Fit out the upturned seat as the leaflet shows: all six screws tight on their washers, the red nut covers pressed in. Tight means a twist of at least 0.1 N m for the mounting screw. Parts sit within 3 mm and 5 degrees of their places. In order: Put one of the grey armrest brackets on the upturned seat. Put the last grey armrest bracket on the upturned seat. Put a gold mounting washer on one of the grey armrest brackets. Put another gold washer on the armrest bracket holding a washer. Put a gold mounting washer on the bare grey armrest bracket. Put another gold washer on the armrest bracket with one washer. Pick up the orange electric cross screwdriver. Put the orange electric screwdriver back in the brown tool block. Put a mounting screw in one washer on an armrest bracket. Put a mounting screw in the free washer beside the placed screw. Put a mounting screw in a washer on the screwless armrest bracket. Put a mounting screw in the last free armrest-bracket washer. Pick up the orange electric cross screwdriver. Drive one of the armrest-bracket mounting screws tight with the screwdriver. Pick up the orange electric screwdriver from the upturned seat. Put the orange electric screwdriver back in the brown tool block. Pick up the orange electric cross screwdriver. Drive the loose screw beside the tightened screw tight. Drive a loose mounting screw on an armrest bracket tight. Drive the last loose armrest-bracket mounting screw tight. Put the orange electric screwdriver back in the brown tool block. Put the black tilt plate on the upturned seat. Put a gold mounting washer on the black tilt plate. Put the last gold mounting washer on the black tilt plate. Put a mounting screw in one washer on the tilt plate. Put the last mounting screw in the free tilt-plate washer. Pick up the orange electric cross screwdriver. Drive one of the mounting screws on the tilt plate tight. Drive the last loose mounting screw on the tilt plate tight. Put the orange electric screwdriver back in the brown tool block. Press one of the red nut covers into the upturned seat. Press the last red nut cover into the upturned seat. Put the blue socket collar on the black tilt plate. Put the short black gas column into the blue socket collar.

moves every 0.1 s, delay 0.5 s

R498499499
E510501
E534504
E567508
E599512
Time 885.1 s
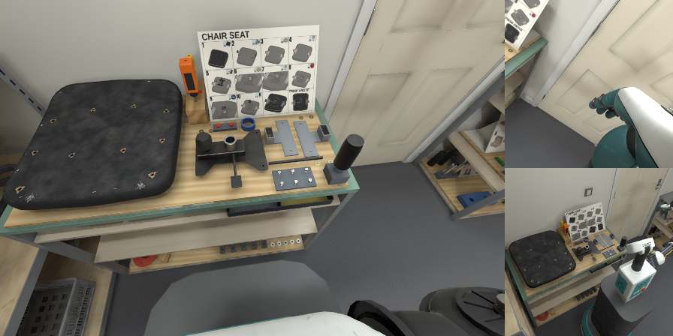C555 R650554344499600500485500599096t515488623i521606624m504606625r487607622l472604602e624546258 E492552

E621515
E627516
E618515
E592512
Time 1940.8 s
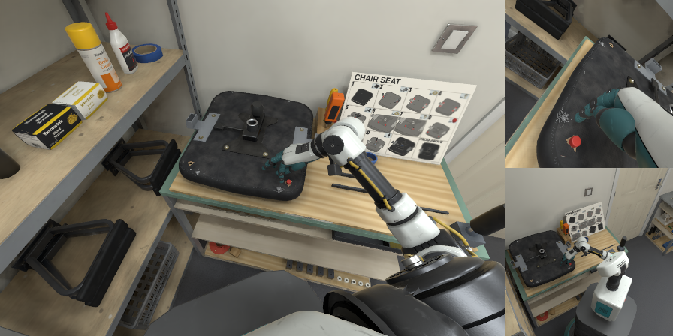C550 R531635354498600501403498524004t528591598i539577628m505644611r483622615l465589605e591608281 E480550

Rt474460495i499462499m503468458r506455448l514447459
Rt480473493l509481464
Rt490488495i499496499m500498493
Rt496498497i500496499m500499495r500500496l501500495
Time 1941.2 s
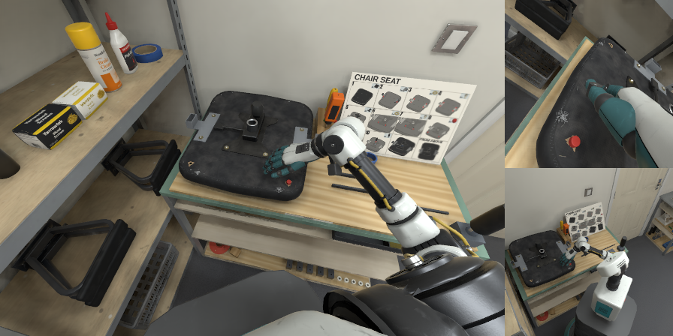C550 R531635354498600501403498524008t552595585i522618618m504619623r484621615l458612594e591607281 E480550

R500500499t498499498i501495499m500500496
R501501498i501496499
R501503498t499499499
R501504499
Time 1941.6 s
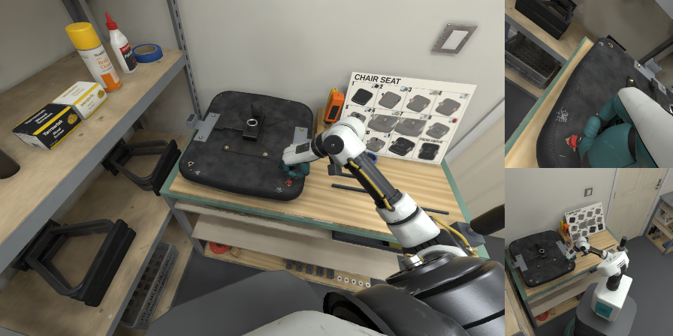C550 R531635354498600501403498524000t526548584i517554626m506544579r490540570l477539565e591607281 E480550

R501505499
R500503499
R499501499
R499500500
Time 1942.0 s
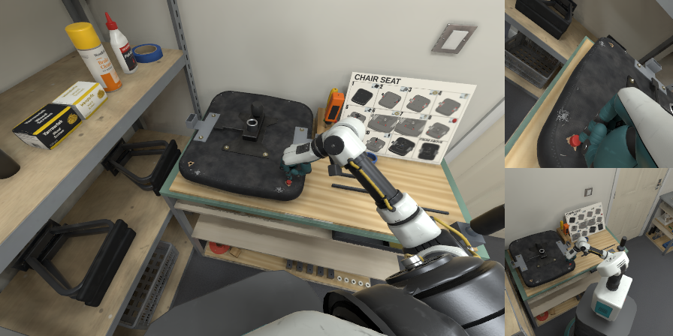C550 R531635353498600501403498524000t521545580i517549625m506544574r490540566l478539560e592607281 E480550

R499500499
R499500499
R499500499
R499500500
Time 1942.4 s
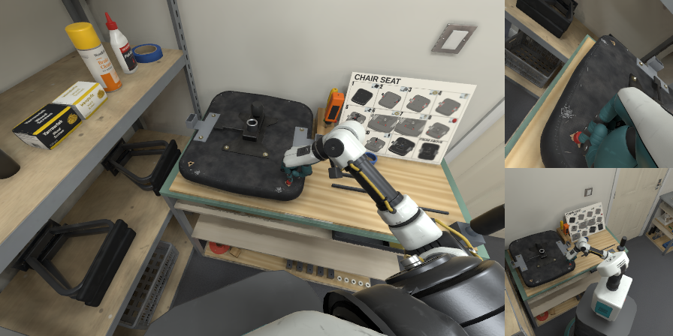C550 R532637353498600501403498524000t521544580i517548625m506544574r490540566l478539560e592607280 E480550

R499501500
R499501500
hold
R500501500i499501500
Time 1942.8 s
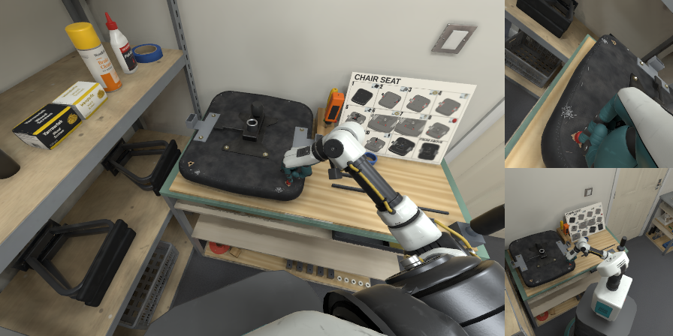C550 R532638353498600501403498524000t521544580i517548625m506544574r490540566l478539560e592608280 E480550

hold
R500502500
Ri499502501
R500502500
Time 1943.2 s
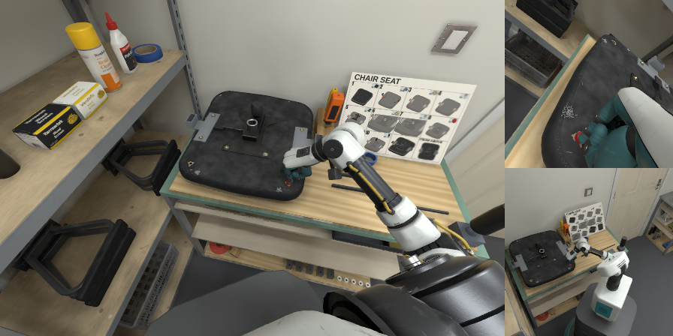C550 R532638353498600501403498524000t521544580i518547624m506544574r490540566l478539560e592608280 E480550

R500503500
Ri499503501
R501504499
hold
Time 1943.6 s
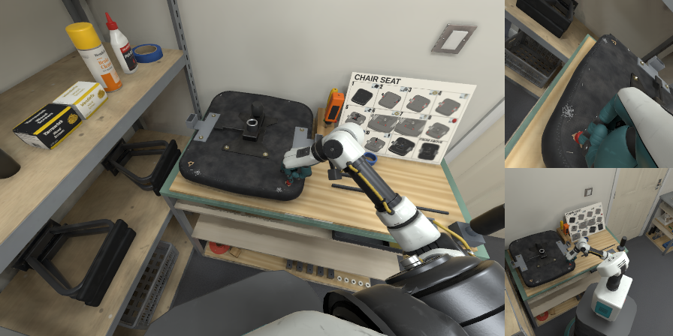C550 R532639353498600501403498524000t521544580i518546624m506544574r490540566l478539560e592608280 E480550

Ri499504501
hold
Ri499504501
hold
Ri499505502
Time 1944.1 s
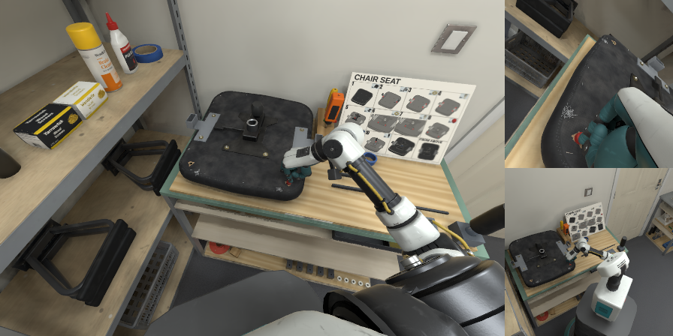C550 R532639354498600501403498524000t521544580i517546624m506544574r490540566l478539560e592608280 E480550

R500502500
R500500500
R499499500
R498496500i499503501
R497493500
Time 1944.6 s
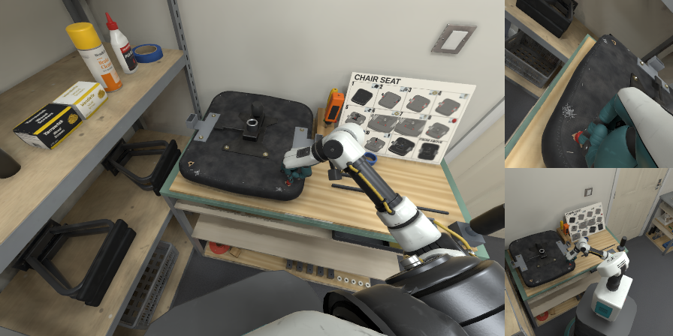C550 R532639353498600501403498524000t521544580i517546624m506544574r490540566l478539560e592608280 E480550

R497493500i500499500
R498495500i500497499
hold
hold
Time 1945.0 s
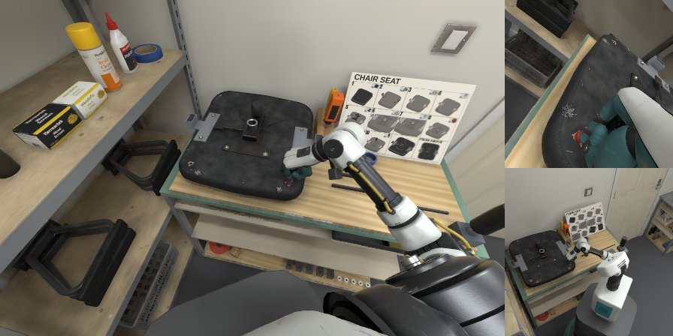C550 R532638353498600501403498524000t521544580i517549625m506544574r490540566l478539560e592608280 E480550

Ri500499500
hold
Rt500500507i499508502m500500504
Rt498492528i500525504m499502520
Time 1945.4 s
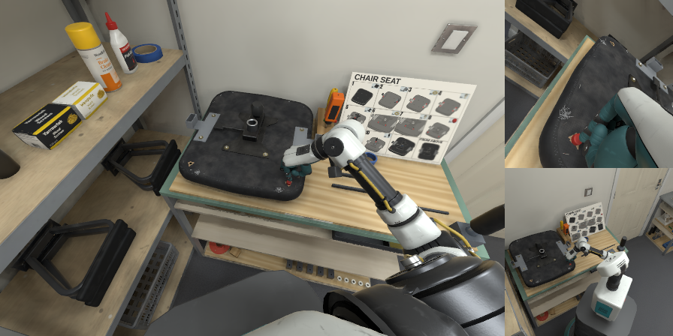C550 R531637353498600501403498524000t521544580i517549625m506544574r490540566l478539560e592607280 E480550

Rt495469543i502545503m498523542
Rt494447535i505549499m500555545l501500500
Rt496452516i505533497m501553530
Rt499474501i505514497m502536509
Rt500489498i503508498m501517500
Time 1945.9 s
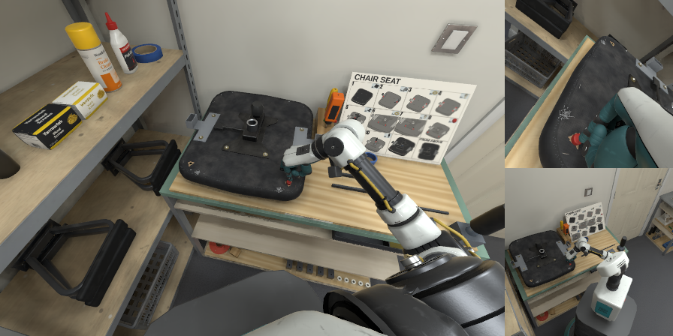C550 R531637353498600501403498524000t521544584i517551625m506543577r490540566l478539560e592607280 E480550

Rm500509499
hold
hold
Ri500501500
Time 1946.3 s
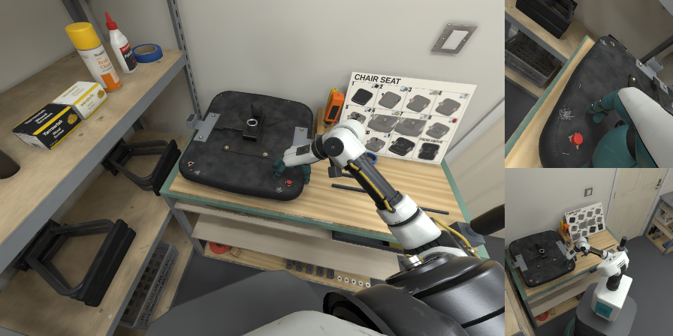C550 R531637353498600501403498524088t515494625i521599626m506594626r490540566l478539560e592607280 E480550

hold
hold
R499499499t500517501i500489501m500488500
R498500499i500487501
R497501499t500514501i500488500m500488500
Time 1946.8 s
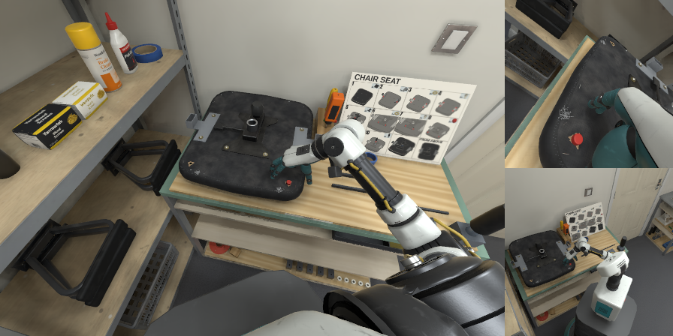C550 R531637353498600501403498524096t515488623i524606624m506606625r490540566l478539560e592607280 E480550

R497502499t500512500i500490499m500488500
R498502499t500514500i500489500m500488500
R499503499t500513500i500488500m500488500
R499503499t500511500i500488500m500488500
R499504500t500509500i500488500m500488500
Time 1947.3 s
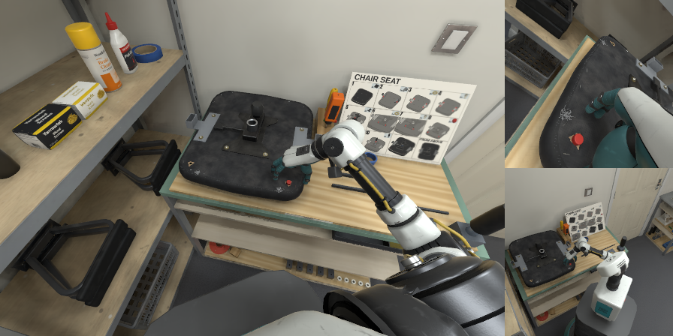C550 R531637353498600501403498524076t515503624i523593626m506595625r490540566l478539560e592608280 E480550

R498503500t500509500i500488500m500488500
R498502499t500501500i500499500m500499500l500500499
Rt501512497i499494499m500494498r500500498l501500498
Rt500502499i500498499m500498499r499500500l501500500
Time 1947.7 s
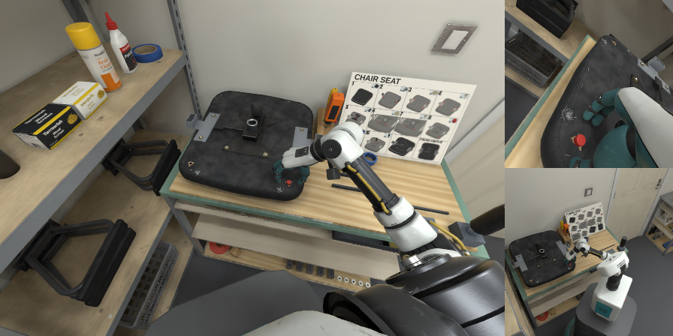C550 R531638353498600501403498524049t515517624i523580625m506581625r490540566l478539560e590609280 E480550

Rt501514496i499490498m500491498r500500498l501500499
Rt499498501i501498500m500498501r500500501l500500501
Rt500506499i500498500m500498500r500500499l500500499
Rt499497502i501500501m500498501r500500501l500500501
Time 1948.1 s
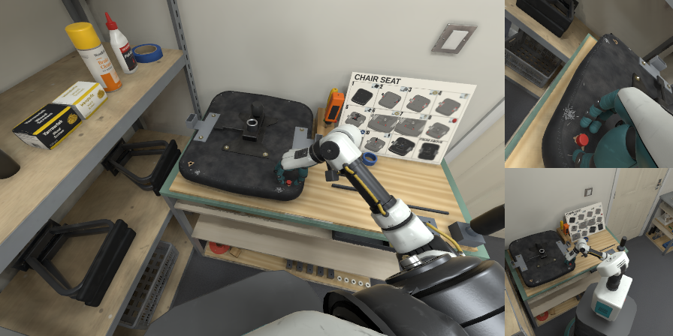C550 R531640353498600501403498524031t515524625i523570625m506571625r490540566l478539560e589610279 E480550

Rt499500502i500498501m500497501
Rt499499502m500497501
Rt500503500i500496500m500496500
Rt500506500i500495500m500495500
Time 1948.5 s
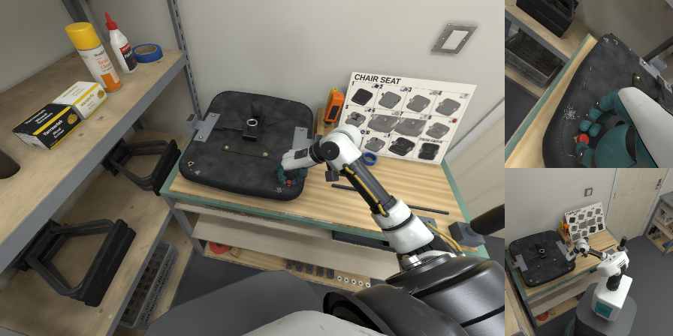C550 R531640353498600501403498524016t516533623i523564624m506565624r490540565l479539559e589610279 E480550

Ri500495500m500495500
Rt500499500i500495500m500495500
Ri500495500m500500499
Rt500505499i500499500m500498499
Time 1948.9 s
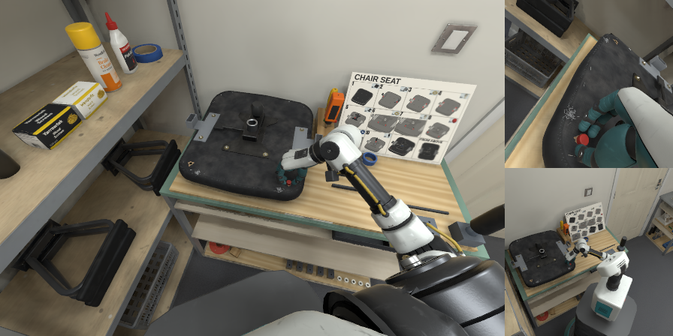C550 R531640353498600501403498524015t515532625i523562625m506562625r490540566l479539560e589610279 E480550

Rt501510498i499499499m500497499r500500498l500501498
Rt501508498m500497499r500500497l501500497
Ri499498499
Rt500505499r500500497l500500498
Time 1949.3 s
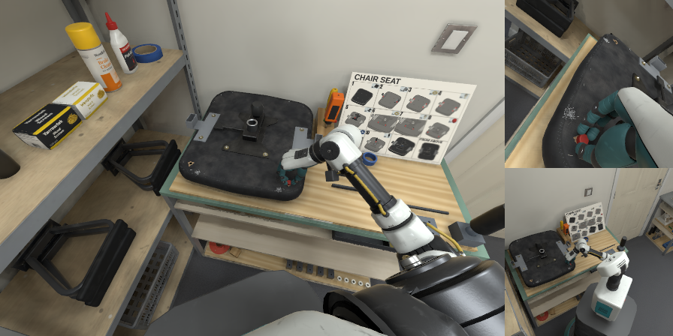C550 R530640353498600501403498524009t515534625i524557626m506558626r490540566l479539560e589610279 E480550

Rt500505499i500497499r500501498l500501498
Rr500501498
hold
hold
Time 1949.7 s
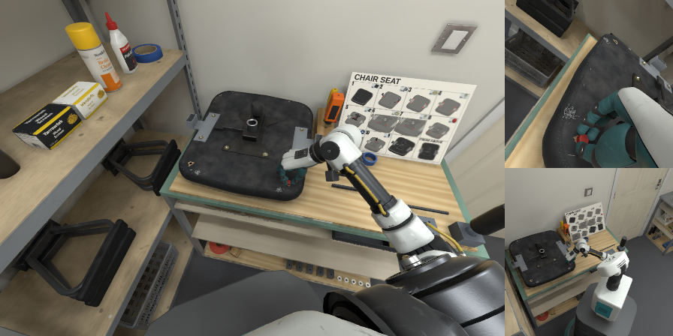C550 R531640353498600501403498524007t515536625i523558626m506558626r490540564l479539558e589610279 E480550

R499498500
hold
R499498500
R499498500
hold
R499498500
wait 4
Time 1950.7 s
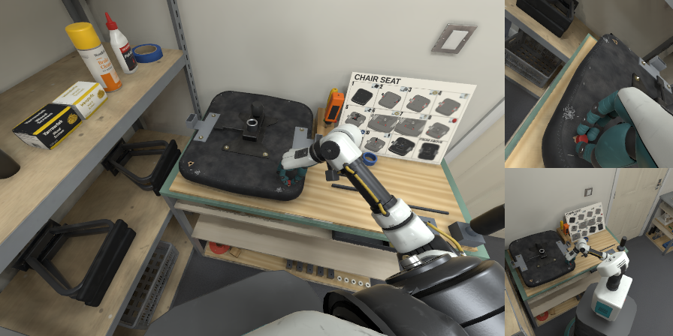C550 R531640353498600501403498524006t515536625i524556625m506558625r490541561l479540555e590610279 E480550

hold
R499490500500503500500t500502499i500499500
R500481501499506500500t500499500i500501500m500499500
R503477504499510500500t500494500i500504500m500504500r500500501
R506478508500513500500t500489501i500510501m500510501r500500502l500500502
R508482512500516500500
R509486515500517500500t500495500i500506500r500500502
R510491517500518500500r500500502l500500502
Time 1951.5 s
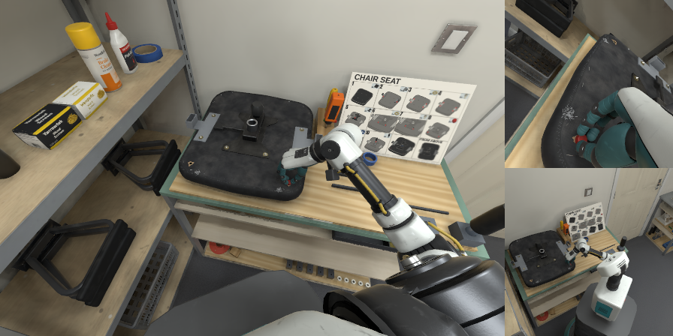C550 R531638353498600501403498525002t515538624i524555625m506557625r490541561l479540555e590609280 E480550

R511493518500518500500r500500502
R512494517500518500500r500500502
R512494517501518500500l500499501
R513495517501517500500r500499501
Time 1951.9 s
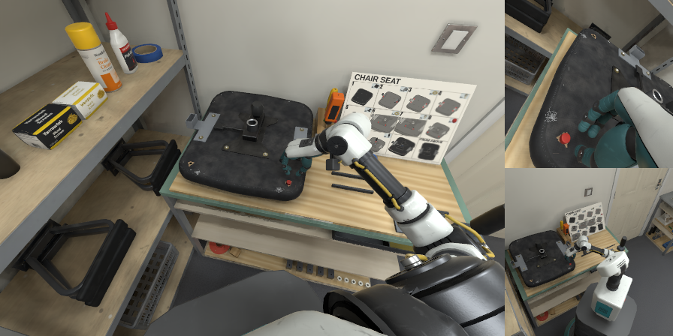C550 R533630356498600500409498541019t515529625i524563626m506564625r490541563l479540557e596603281 E480550

R515496518500517500500
R518496518500518499500
R520497518500518499500l501500500
R525498518500518500500
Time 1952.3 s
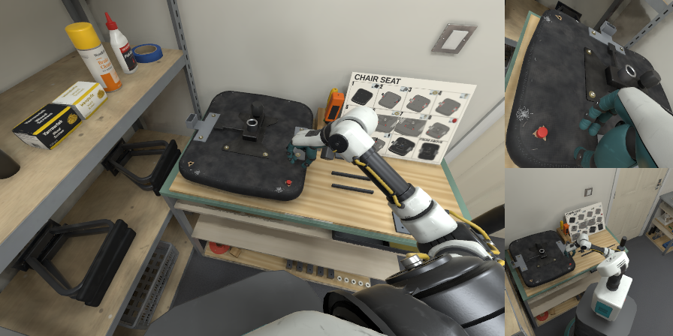C550 R538627364498600500423498563022t515528624i524565625m506566626r490541565l478540559e597602282 E480550

R531498518501517500500
R537499518501516499500
R542499517500515499500
R542500516500513500500
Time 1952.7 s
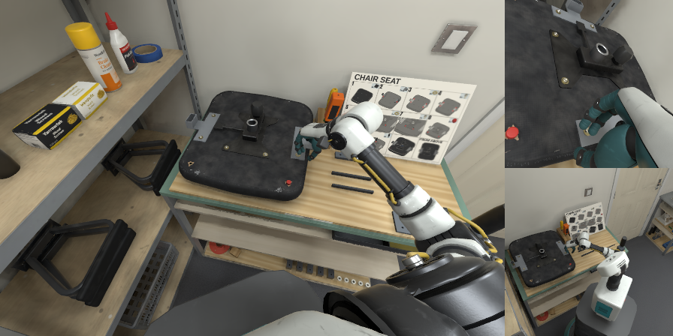C550 R545626371498600501441498580022t515528624i524565625m506566626r490540566l478539559e596602283 E480550

R542501516500512500500
R542502516501512499500
R543501517501513499500
R543502516500513499500
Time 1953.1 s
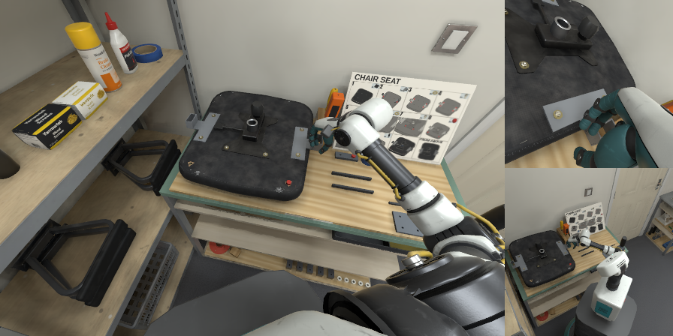C550 R558626379498600502462498592022t515528624i524565625m506566626r490540566l479539559e599598284 E480550

R542504516500512500500
R540511515500511500500
R536518514501511499500
R527528511501509499500
